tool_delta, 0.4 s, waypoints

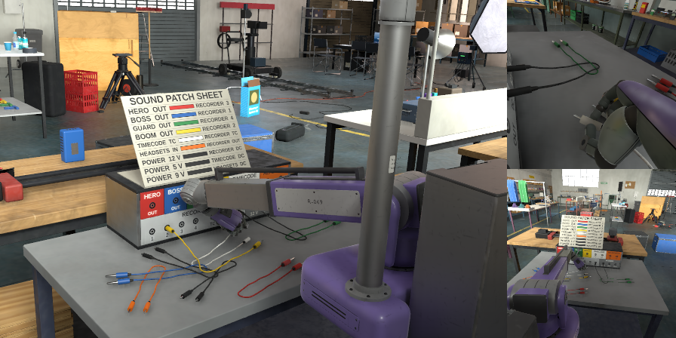R -38 724 1733, 8 87 49, 98 1 -17, 0, tips 18 36 104, 19 58 104, 7 33 70, -7 29 64, -17 31 57. Base. Camera 751, 1 28 96, 100 -4 0

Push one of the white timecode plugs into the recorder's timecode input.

R504493496515498483501t500503497i502494496m500500500r500500499l501500501 B499500500
